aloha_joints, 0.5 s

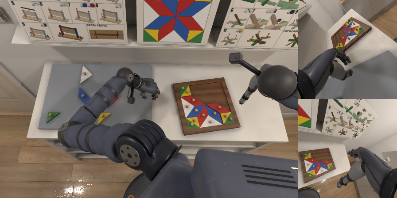R joints 116 6 -84 104 -99 98 -83, 433 86 465, 0 0 -100, 100 0 0, 96, tips 15 -12 123, 21 106 124, 4 106 125, -13 107 122, -28 104 102. L joints -32 46 24 108 80 -64 -55, 342 415 78, 1 0 -100, -71 70 -1, 21, tips 15 -29 124, 24 -65 125, 6 -65 126, -10 -40 66, -21 -39 59. Torso joints 834. Base. Camera -24 141 1057, 33 25 -91, 65 -76 3
[-0.551, 0.799, 0.427, 1.885, 1.402, -1.119, -0.960, 0.22, 0.015, -0.029, 0.124, 0.024, -0.065, 0.125, 0.006, -0.065, 0.126, -0.010, -0.040, 0.066, -0.021, -0.039, 0.059, 2.024, 0.097, -1.460, 1.814, -1.735, 1.704, -1.446, 1.00, 0.015, -0.012, 0.123, 0.021, 0.106, 0.124, 0.004, 0.106, 0.125, -0.013, 0.107, 0.122, -0.028, 0.104, 0.102, 0.834, 0.000, 0.000, 0.000]

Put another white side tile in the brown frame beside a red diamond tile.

[-0.738, 0.758, 0.720, 1.693, 1.597, -1.235, -1.284, 0.22, 0.015, -0.028, 0.125, 0.024, -0.065, 0.125, 0.006, -0.065, 0.126, -0.010, -0.040, 0.066, -0.021, -0.039, 0.059, 2.025, 0.096, -1.460, 1.813, -1.735, 1.705, -1.447, 1.00, 0.015, -0.012, 0.123, 0.021, 0.106, 0.124, 0.004, 0.106, 0.125, -0.013, 0.107, 0.122, -0.028, 0.104, 0.102, 0.833, 0.000, 0.000, 0.000]
